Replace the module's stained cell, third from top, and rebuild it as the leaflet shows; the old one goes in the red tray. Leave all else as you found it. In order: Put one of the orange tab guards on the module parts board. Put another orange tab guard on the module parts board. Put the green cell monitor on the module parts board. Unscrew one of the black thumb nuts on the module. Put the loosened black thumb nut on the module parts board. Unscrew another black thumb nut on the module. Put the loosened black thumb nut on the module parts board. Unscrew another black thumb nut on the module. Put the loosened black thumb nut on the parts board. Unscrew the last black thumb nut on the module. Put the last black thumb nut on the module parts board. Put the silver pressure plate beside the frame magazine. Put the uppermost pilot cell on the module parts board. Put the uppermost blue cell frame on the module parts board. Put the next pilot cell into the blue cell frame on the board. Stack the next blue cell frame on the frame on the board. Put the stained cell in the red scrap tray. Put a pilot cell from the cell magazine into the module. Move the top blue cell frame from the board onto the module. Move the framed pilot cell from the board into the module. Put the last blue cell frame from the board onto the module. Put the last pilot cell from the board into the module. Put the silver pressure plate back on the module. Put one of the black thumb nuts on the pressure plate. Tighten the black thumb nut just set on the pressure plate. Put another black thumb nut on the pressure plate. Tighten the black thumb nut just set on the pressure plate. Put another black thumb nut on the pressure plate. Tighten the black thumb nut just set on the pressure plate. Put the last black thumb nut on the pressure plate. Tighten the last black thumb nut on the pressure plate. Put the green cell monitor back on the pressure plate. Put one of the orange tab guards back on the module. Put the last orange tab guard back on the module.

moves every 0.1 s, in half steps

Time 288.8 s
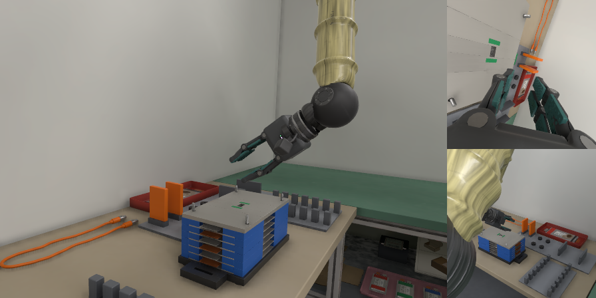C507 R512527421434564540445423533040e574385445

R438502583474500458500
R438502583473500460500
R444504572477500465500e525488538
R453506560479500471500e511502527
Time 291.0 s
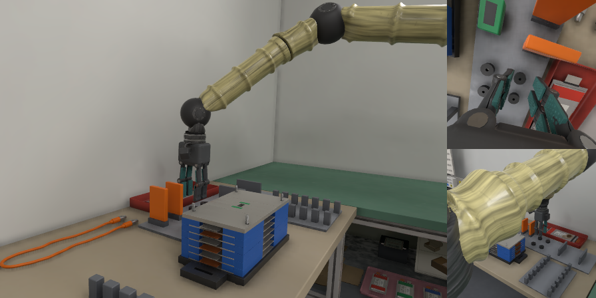C507 R478556465498600501415498553040e576430486

R500510498498500498500
R503522496499500496500
R503536496
R500544498
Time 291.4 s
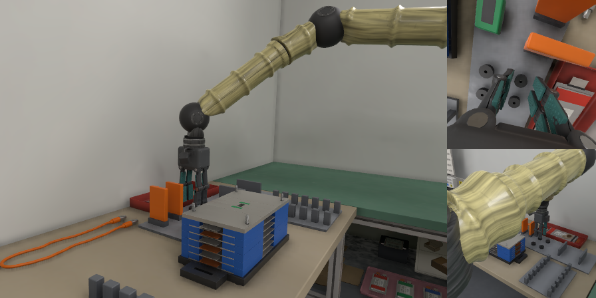C507 R479561464500600500415500553040e575434485

R502538498
R500520500500500500500e498522502
R500508500
hold
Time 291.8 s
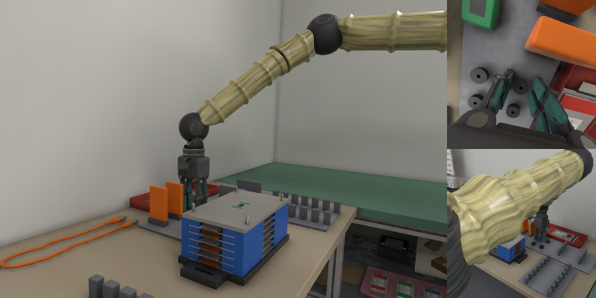C507 R479567464500600500415500553040e574439485

R500498498
R500500498500500500481
hold
hold
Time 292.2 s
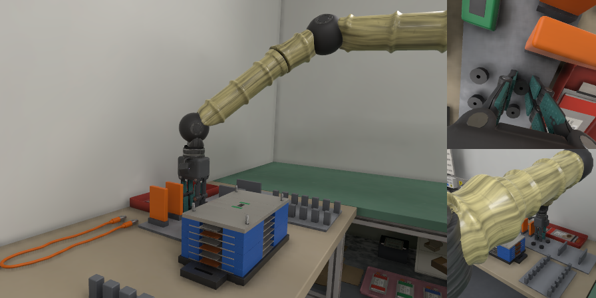C507 R479567464500600500415500553025e574439485

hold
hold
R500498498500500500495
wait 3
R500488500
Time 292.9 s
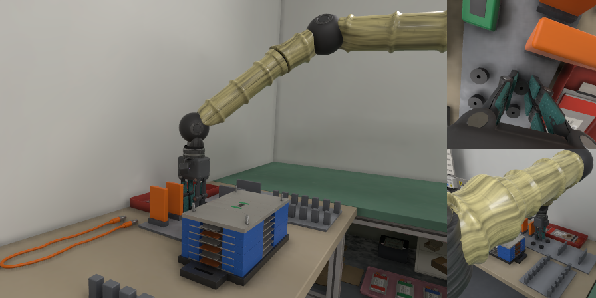C507 R479566464500600500415500553025e574438485

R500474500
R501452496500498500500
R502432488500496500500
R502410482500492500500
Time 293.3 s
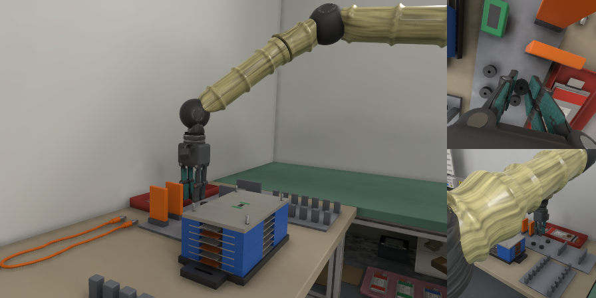C507 R479554463500600500414499551026e576431486

R501406474500486498500e517442506
R503414464498482498500e514450503
R505432454498478498500e509460498
R504452440500468500500
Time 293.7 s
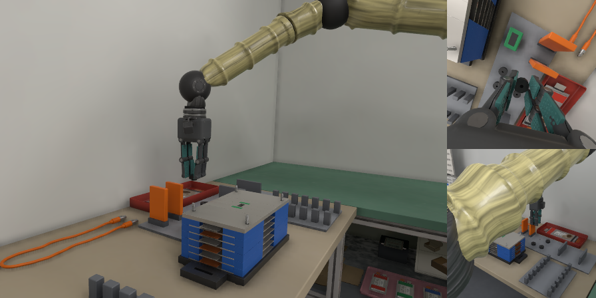C507 R480537454500600500407500537025e578419486

R505468424500460500500
R509480408500454498500
R511486398500448498500e484494470
R511490394498444500500e482500470
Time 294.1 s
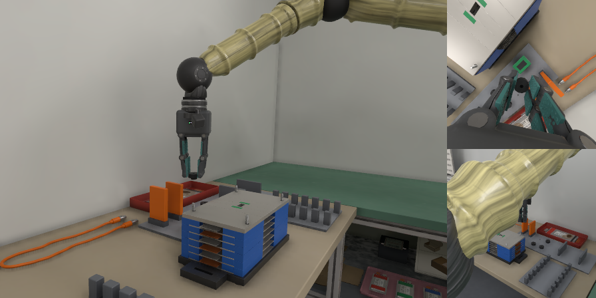C507 R482533434500600501400500501025e576415480

R509492394498444500500e481500465
R511494394498446500500e479502463
R511498398498448500500e477506461
R510504410500454500500e479510463
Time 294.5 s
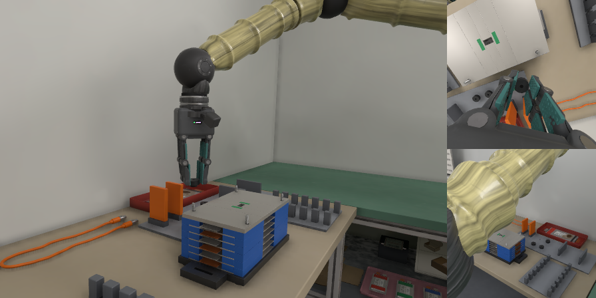C507 R484532411501600500408501461025e571416472

R508508420500460500500
R507512438498466500500
R504510452498474500500
R502508468498484500500
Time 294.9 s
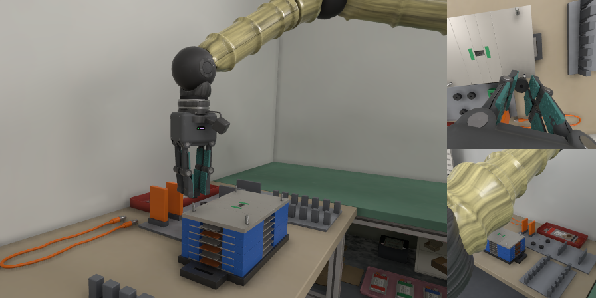C507 R486534399501600500419501442025e567418465

R502504480500490500500
R502502492
hold
hold
hold
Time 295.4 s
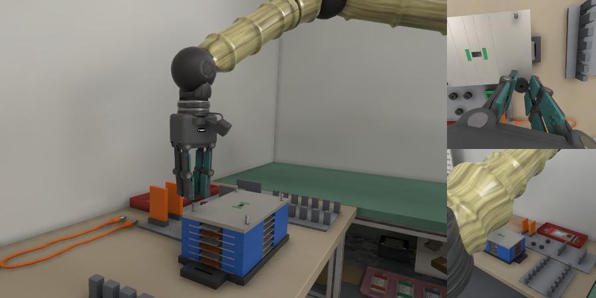C507 R486535397501600500421501438025e567419463

R500500498
hold
hold
hold
R502506500500500502500
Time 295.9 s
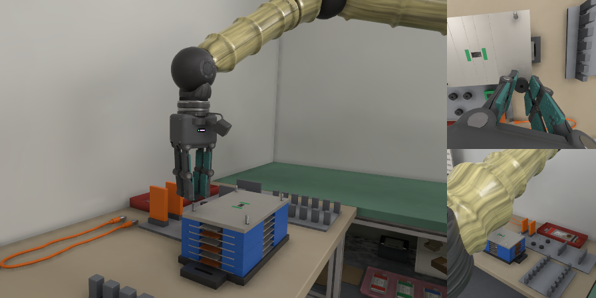C507 R486535397501600500421501438025e567419463

R502512498
R502514498
R500512500
hold
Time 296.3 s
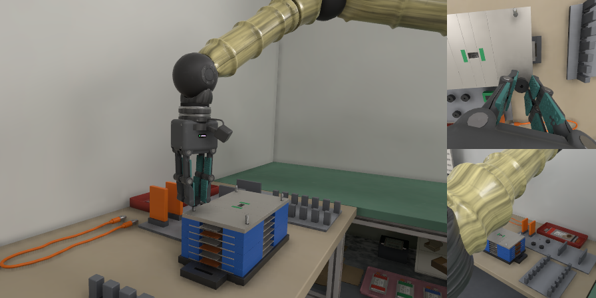C507 R486538397500600500421500438025e566420463

hold
hold
R500504498e501508506
R500508500
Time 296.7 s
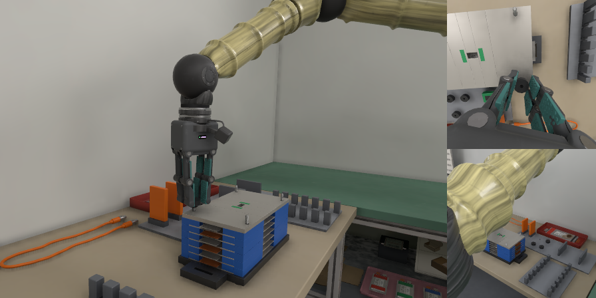C507 R486538397500600500421500438025e566420463

R500510500
R500506498500508500500
R500502498500544500500
R500502498500582500500e498480481
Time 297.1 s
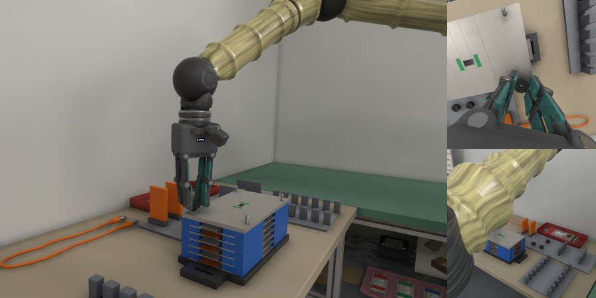C507 R486540397500600500409500458025e566420462

R500502498500602500500
R500502498500604500500e498470471
R500502498500606500500
R500502498502604500500e497472467
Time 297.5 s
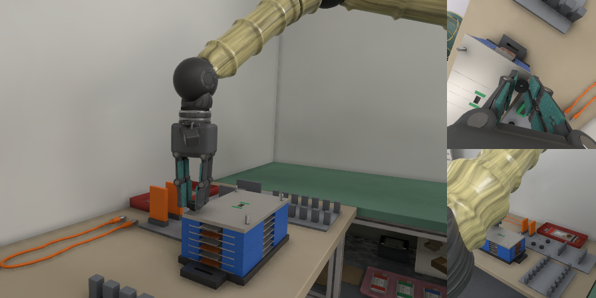C507 R486540397500600499407500536024e565414457

R500502498502572500500
R500502498500528500500
hold
hold
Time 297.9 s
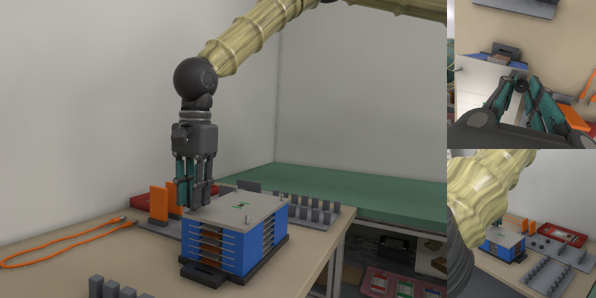C507 R486540397499600500417500555024e565411454

R500502498500500500510
hold
hold
hold
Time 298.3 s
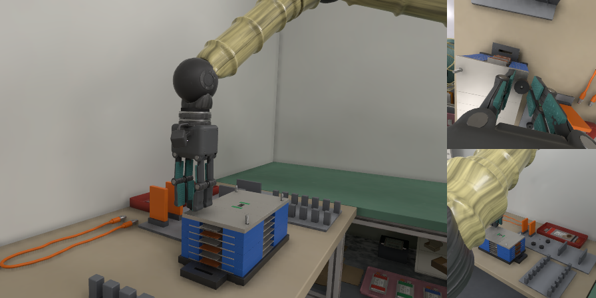C507 R486540396500600500417500556035e565411453

R507500507
R522504521
R527506528
R507504526
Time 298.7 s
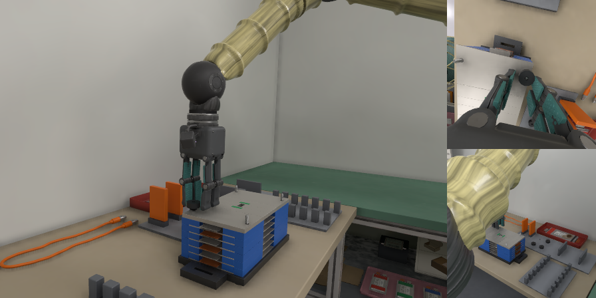C507 R490541401499600500417499555035e567410456

R486500509
R473500482
R469500461
R466498456
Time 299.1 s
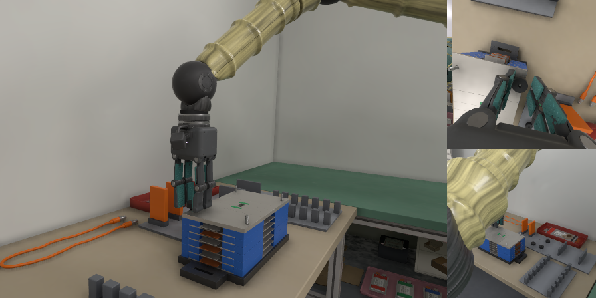C507 R486541398500600500417500555035e565412454

R473498460
R493498472e495504485
R514498491
R527498518
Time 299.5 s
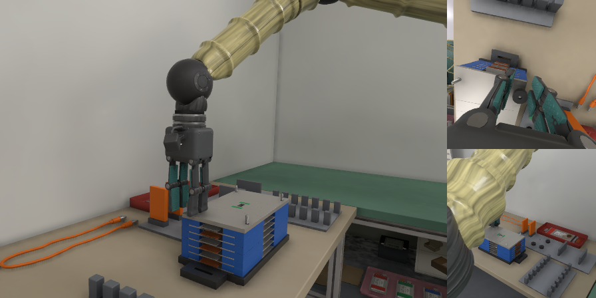C507 R485541393499600500417500555035e563414450

R532498535
R532498541
R525498538
R505498526
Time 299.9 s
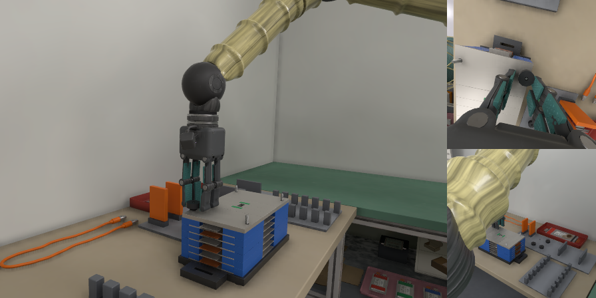C507 R490541401499600500417499555035e567409456

R486498509
R475500483e488520487
R471502463
R466500458
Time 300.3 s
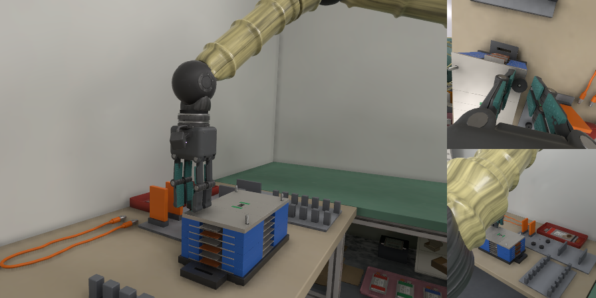C507 R485541397500600500417500555035e565413454

R475500460
R493500472
R514500491
R527500516
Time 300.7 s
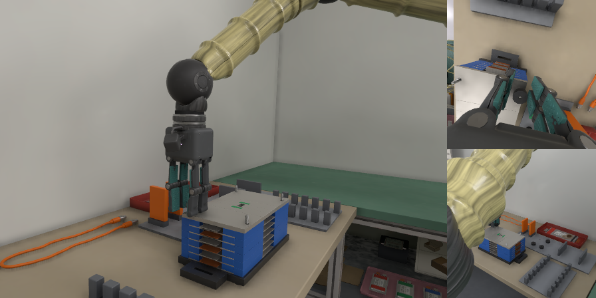C507 R484541392500600500417500555035e563413449

R532498535
R534498542e518484540
R525498538e515494538
R505498527
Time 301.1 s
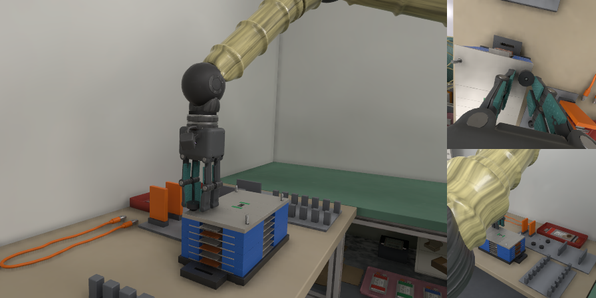C507 R489542400499600500417499555035e567410456

R486498509
R475500483
R471500463
R466500456
